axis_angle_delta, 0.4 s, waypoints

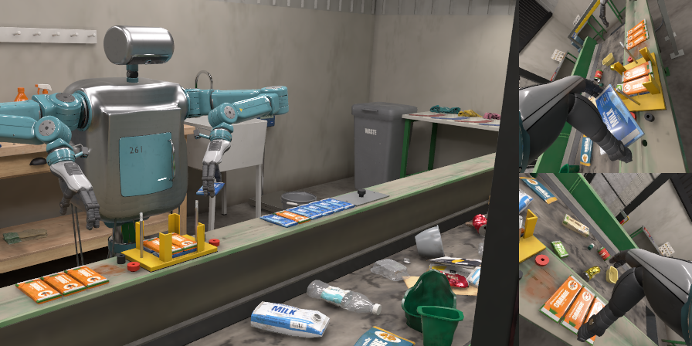R 432 -406 154, 2 -9 -100, 100 0 2, 96, tips 15 -26 115, 21 120 115, 4 120 117. L 432 18 162, 9 3 -100, -58 82 -2, 96, tips 15 21 118, 21 -110 121, 4 -109 123. Base. Camera 1644 -1040 593, -68 70 -23, 71 70 3

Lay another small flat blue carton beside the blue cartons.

right position: 0.0 0.0 0.0; rotation: -0.61 0.65 0.44 0.4; thumb: -0.1 -0.1 -0.1; index: 0.0 0.1 0.0; middle: 0.0 0.0 0.0
left position: 0.1 11.3 -5.0; rotation: 0.00 0.01 1.00 28.0; thumb: 0.0 -0.3 0.1; index: 0.0 0.4 0.2; middle: 0.0 0.3 0.1
base: 0.0 0.0 0.0
